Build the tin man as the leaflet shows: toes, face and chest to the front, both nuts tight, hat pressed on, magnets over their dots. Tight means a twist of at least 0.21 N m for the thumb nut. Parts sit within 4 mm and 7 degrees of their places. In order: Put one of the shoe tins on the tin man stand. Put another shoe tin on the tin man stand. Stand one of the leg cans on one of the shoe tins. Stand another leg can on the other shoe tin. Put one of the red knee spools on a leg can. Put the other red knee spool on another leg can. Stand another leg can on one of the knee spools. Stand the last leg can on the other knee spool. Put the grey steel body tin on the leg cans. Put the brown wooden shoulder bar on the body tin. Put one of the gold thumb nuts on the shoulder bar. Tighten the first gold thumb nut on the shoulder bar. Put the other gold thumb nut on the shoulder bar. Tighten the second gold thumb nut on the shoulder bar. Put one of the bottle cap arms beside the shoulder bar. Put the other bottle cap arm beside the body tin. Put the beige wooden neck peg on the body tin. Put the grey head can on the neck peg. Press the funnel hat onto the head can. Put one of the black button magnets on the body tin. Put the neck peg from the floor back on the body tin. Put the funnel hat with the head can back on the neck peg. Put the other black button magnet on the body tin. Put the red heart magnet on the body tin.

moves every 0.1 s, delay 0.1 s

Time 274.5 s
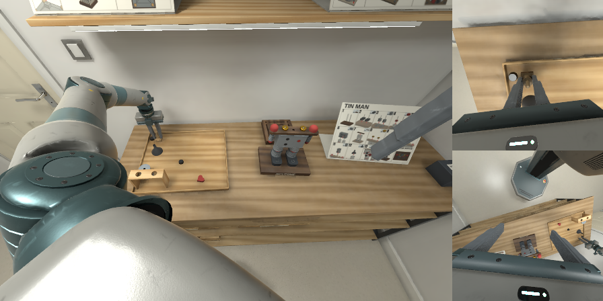C550 R576555282482598509408480534128e651522231 L401688425500600499599500514024e402572354 E536551

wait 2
L501489500
L502477501
L508462506
L515450510
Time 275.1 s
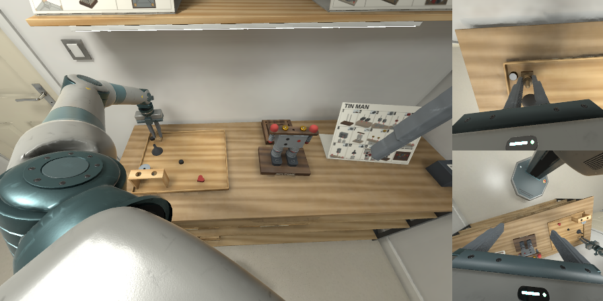C551 R576555282482598509408480534128e651522231 L402683425500600500599501514024e400568353 E536551

L525442510
L535439506500501500500
L544442498500509500500
L551448490500518500500
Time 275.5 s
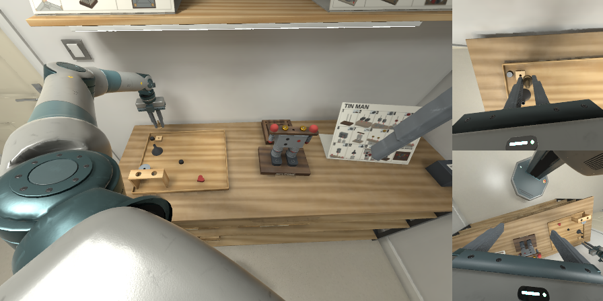C551 R576555282482598509408480534128e651522231 L411664428500600500599500512024e396559353 E536551

L556456481499526500500
L560463474499530499500
L562470468499532499500
L562475464499532499500
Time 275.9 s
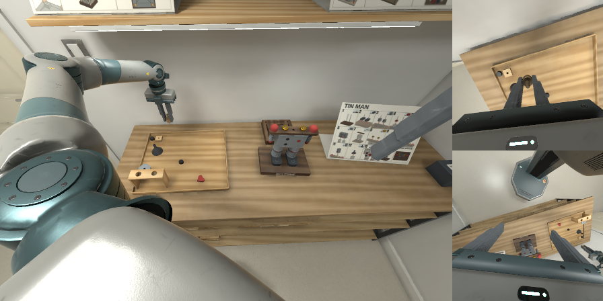C550 R576555282482598509408480534128e651522231 L430652422500600500598500482024e393554351 E536551

L562478462499531500500e504493503
L563479461500531500500e507491506
L564479461500530500500
L564479461500529499500
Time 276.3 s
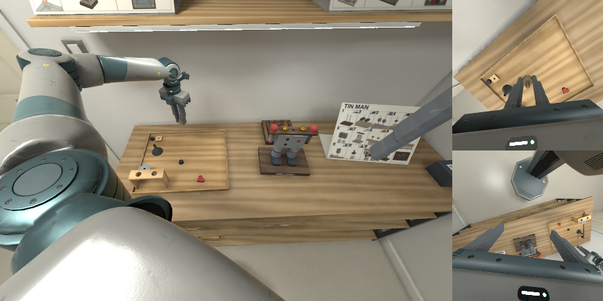C550 R576555282482598509408480534128e651522231 L450645411499600501586501449024e394551352 E536551

L565479462499528499500
L565481462499527500500
L566481465499525500500
L566482467499523500500
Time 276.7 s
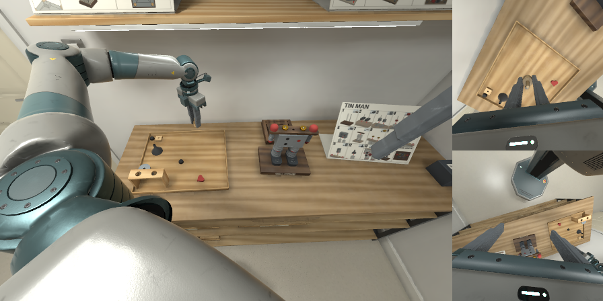C550 R575554282482598509408480534128e650522231 L471639399499600501567501426024e400550356 E536551

L567482470499521500500e545494524
L569483473499520500500e549493524
L571482476500518500500e555492524
L571483479500517500500e558493522
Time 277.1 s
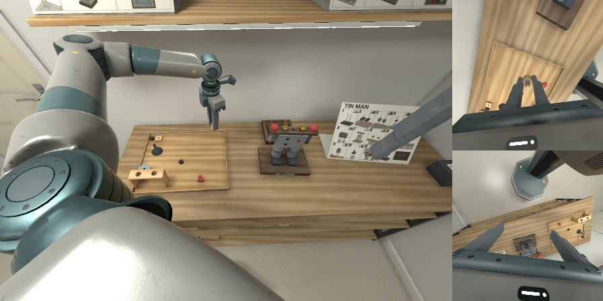C550 R575555282482598509408480534128e650522231 L493634391499600500548500412024e414548364 E536551

L572482482500515499500
L573483485500513499500
L573484488500511499500
L574485491500509500500
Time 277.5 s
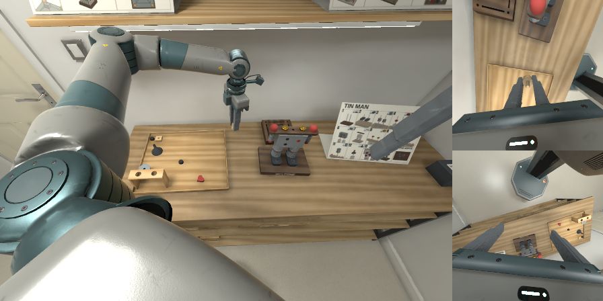C551 R575555282482598509408480534128e650522231 L516629386499600500534500406024e434546370 E536551

L574486495500508500500
L575487497500507499500e576495505
L574488500501506499500
L575488503501505499500
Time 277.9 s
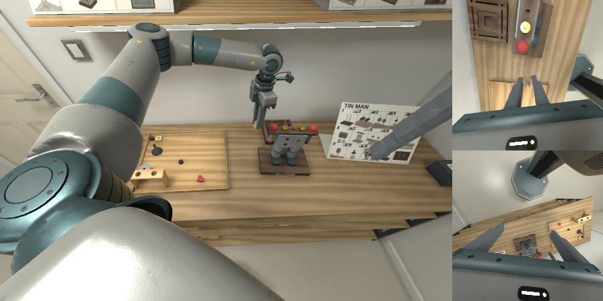C551 R575555282482598509408480534128e650522231 L540625385499600499526499403024e457545372 E536551

L574489506
L574491508501502499500
L568499508
L560509508501501499500
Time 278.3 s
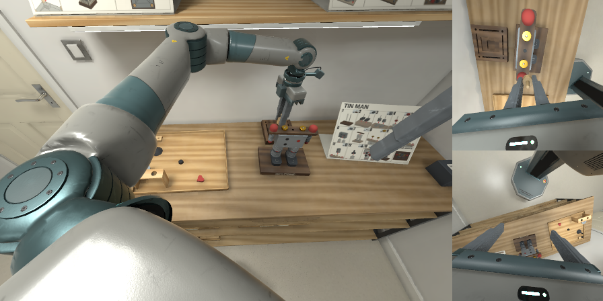C551 R575555282482598509408480534128e650522231 L563623388499600499523499403024e481545369 E536551

L545518508
L530523507
L516521505
L507517503
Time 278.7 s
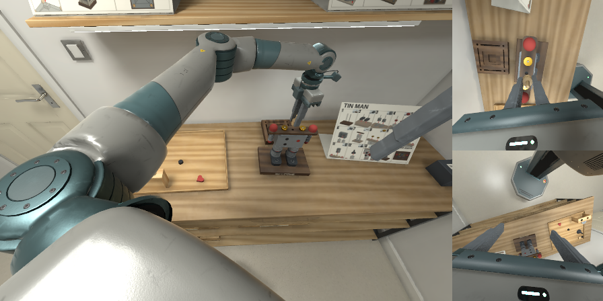C550 R575555282482598509408480534128e649522231 L576629390499600499522499403024e495549365 E536551

L502510502
hold
hold
hold
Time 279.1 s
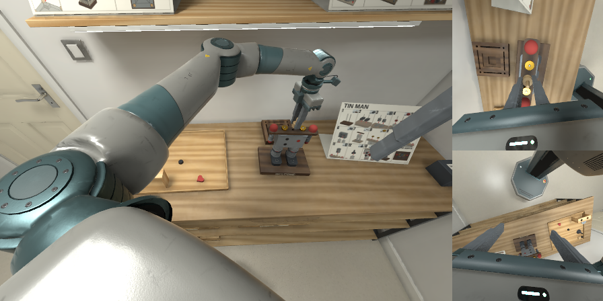C550 R575555282482598509408480534128e650522231 L577632391500600500522500403024e496551364 E536551

hold
hold
hold
L498499499
L497500499
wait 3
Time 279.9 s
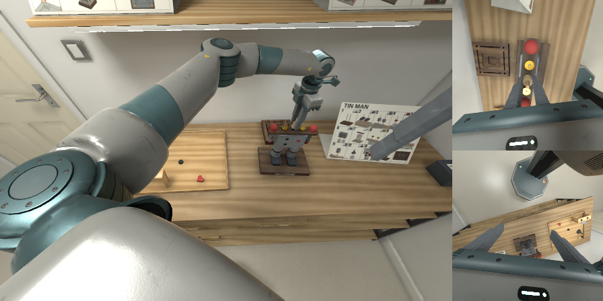C550 R575555282482598509408480534128e650522231 L577632391500600500522500403024e496551364 E536551

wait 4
L498502499
L498505498499500499500
L498508498
L498508499
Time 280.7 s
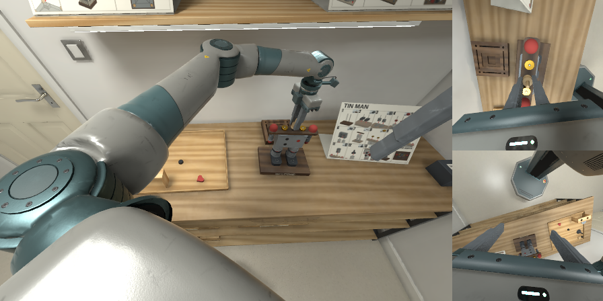C550 R575555282482598509408480534128e650522231 L576634391500600499522499403024e495552365 E536551

L499505499
hold
L499500499
hold
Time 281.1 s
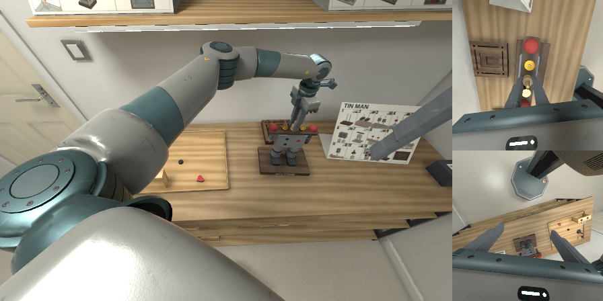C550 R575555282482598509408480534128e650522231 L576635391501600499522499403024e495553364 E536551

hold
L499501499
L499503499
hold
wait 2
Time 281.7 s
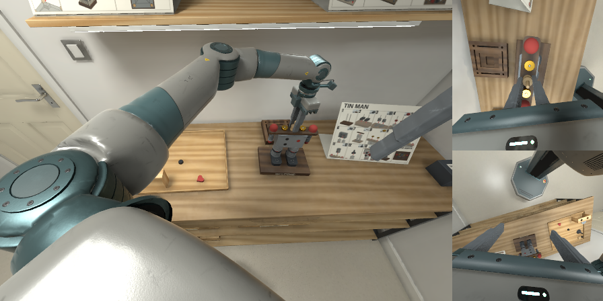C551 R575555282482598509408480534128e650522231 L576636391501600499522499403024e495554364 E536551

hold
L499499499500500500515
L499499499500500500512
hold
hold
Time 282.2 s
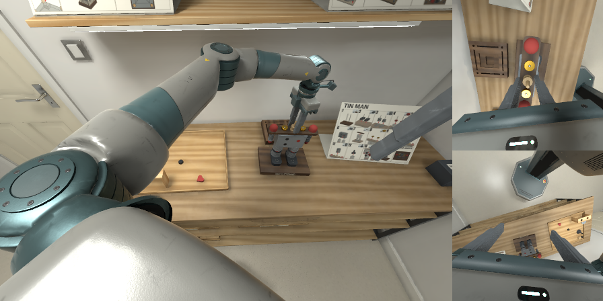C550 R575555282482598509408480534128e650522231 L576636391501600499522499403036e495554364 E536551

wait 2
L494489499
L489480499
L479470498500499500500
L470469497500495500536
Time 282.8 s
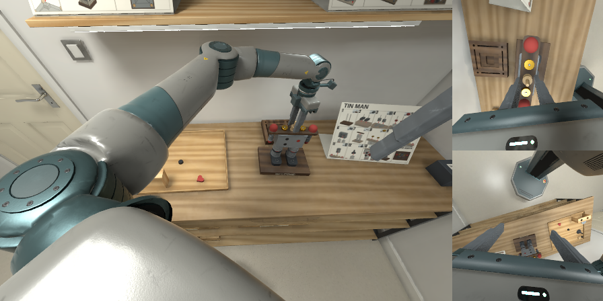C551 R575555282482598509408480534128e649522231 L574633391501600499522499403036e492551366 E536551

L458478494500486500500
L448491493500475500500
L439503491500466501500
L434511490499460501500e438500511
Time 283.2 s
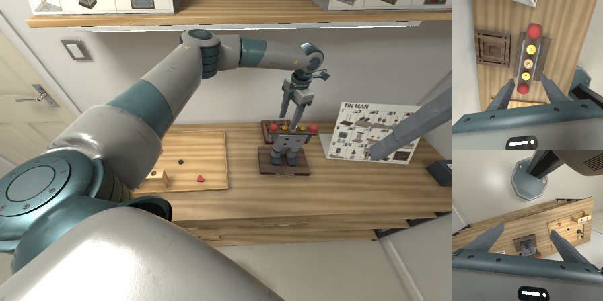C550 R575555282482598509408480534128e650522231 L562627389501600500538499408072e476547370 E536551

L430515490499459501500e437501508
L429516489499459501500
L429516489499462501500
L430517489499465501500
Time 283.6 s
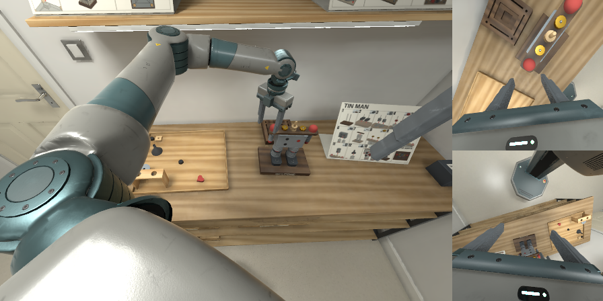C551 R575555282482598509408480534128e650522231 L540631386500600500575500434072e454547372 E536551

L430517489499469500500
L430517489500473501500
L430517488500477501500
L430517488500480501500
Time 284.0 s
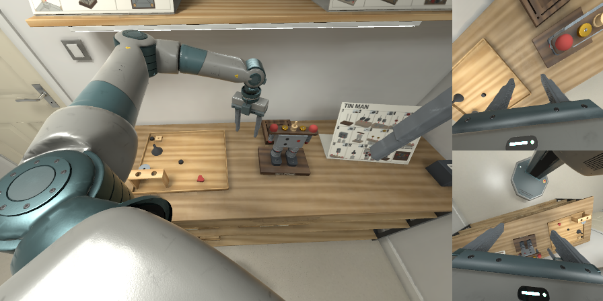C551 R575555282482598509408480534128e650522231 L518637383500600500593500463072e433550370 E536551

L431516489500483500500e439505482
L431516489499486500500e440504479
L431517488499488500500e441503476
L430517487499490501500
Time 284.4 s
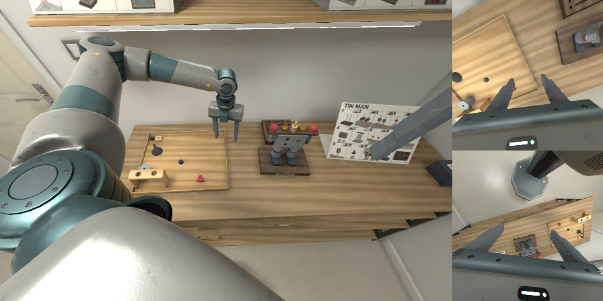C550 R575555282482598509408480534128e650522231 L495643380501600500598499481072e413551363 E536551

L430518487500492501500
L431517487500494501500
L432517487500495500500
L432517486500496500500
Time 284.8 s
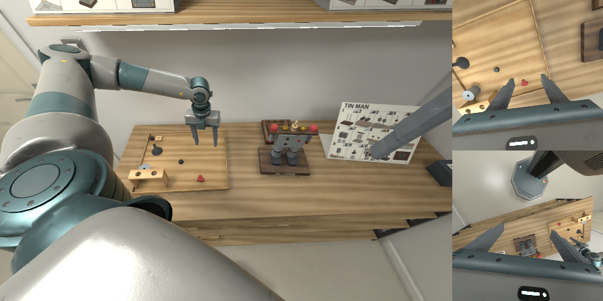C550 R575555282482598509408480534128e650522231 L473649376500600500599500490072e394552352 E536551

L432517487500497500500
L431517486500497501500
L431517486
L431517485
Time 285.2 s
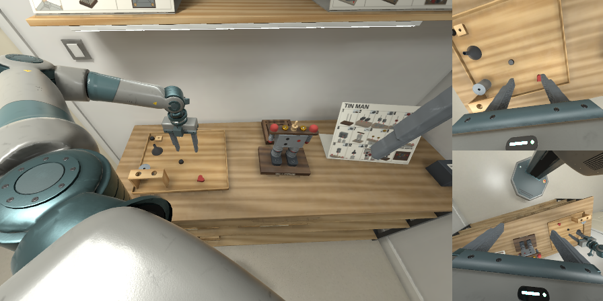C550 R576555282482598509408480534128e651522231 L451655372500600500600500494072e379552339 E536551

L431517485500499500500
L431517485
L431517485
Re500501501 L432518485e474493461
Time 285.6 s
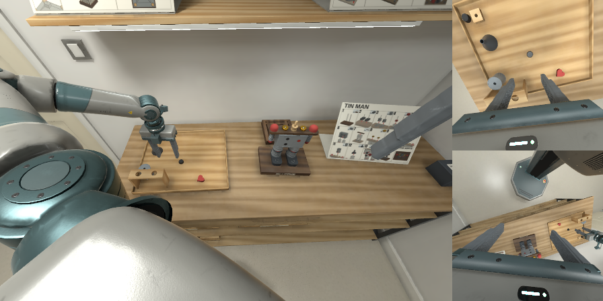C550 R576555282482598509408480534128e651522231 L429661368500600499600500495072e367549325 E536551

L435520487e480495466
L439522489
L451523492
L465522495
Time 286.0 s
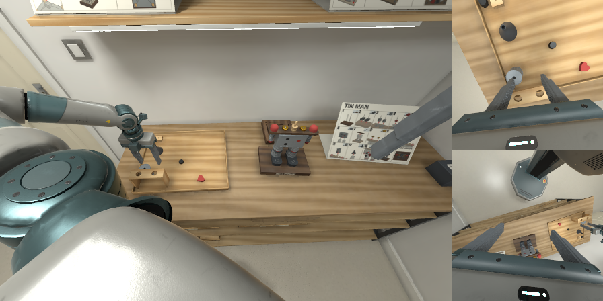C550 R576555282482598509408480534128e651522232 L409668364501600499600499495072e362548315 E536551

L479518498
L489514500
L495508500
hold
